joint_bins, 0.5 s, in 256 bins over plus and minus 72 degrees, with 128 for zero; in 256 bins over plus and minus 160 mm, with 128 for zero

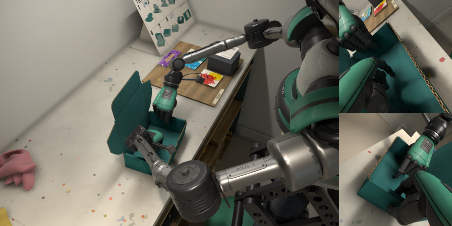R joints 48 46 -67 87 99 -53 -65, 451 -117 45, 2 9 -100, 7 99 9, 2, tips 16 33 124, 18 53 123, 7 46 60, -10 43 56, -22 42 51. L joints 71 29 -100 76 113 -42 -66, 454 22 15, 2 -1 -100, 7 100 -1, 46, tips 12 -5 121, 15 -87 123, 6 -44 74, -10 -40 66, -22 -39 60. Torso joints 333. Base. Camera 229 690 906, 18 -69 -70, -96 -28 2

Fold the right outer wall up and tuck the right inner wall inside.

131 126 124 129 119 127 137 0 128 128 128 128 128 128 128 128 128 128 128 128 128 128 128 128 128 128 128 128 128 128 79 126 122 126 128 128 128 128 128 128 128 128 128 128 128 128 128 128 128 128
